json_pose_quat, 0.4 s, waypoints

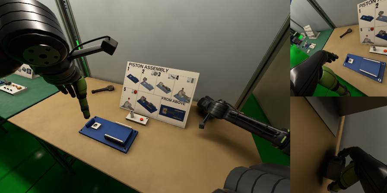R 376 -635 33, 2 -76 -65, 100 2 1, 88, tips 15 -5 124, 24 98 125, 6 99 125, -10 40 66, -21 39 60. L 426 -14 288, 0 0 -100, -100 0 0, 96, tips 15 12 123, 21 -106 124, 4 -106 125, -13 -107 122, -28 -104 102. Base. Head -29 36. Camera 98 -45 507, 71 -39 -59, -48 -88 0
{"right": {"position": [0.376, -0.635, 0.033], "rotation": [0.302, 0.637, 0.646, -0.293], "gripper": 0.088, "thumb": [0.015, -0.005, 0.124], "index": [0.024, 0.098, 0.125], "middle": [0.006, 0.099, 0.125], "ring": [-0.010, 0.040, 0.066], "little": [-0.021, 0.039, 0.060]}, "left": {"position": [0.426, -0.014, 0.288], "rotation": [0.001, 0.708, -0.706, -0.001], "gripper": 0.096, "thumb": [0.015, 0.012, 0.123], "index": [0.021, -0.106, 0.124], "middle": [0.004, -0.106, 0.125], "ring": [-0.013, -0.107, 0.122], "little": [-0.028, -0.104, 0.102]}, "base": [0.000, 0.000, 0.000], "head": [-0.501, 0.623]}

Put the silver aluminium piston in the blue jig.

{"right": {"position": [0.377, -0.635, 0.033], "gripper": 0.062, "thumb": [0.015, 0.008, 0.124], "index": [0.024, 0.085, 0.125], "middle": [0.006, 0.085, 0.125], "ring": [-0.010, 0.040, 0.065]}, "left": {"rotation": [0.001, 0.708, -0.707, 0.000]}}
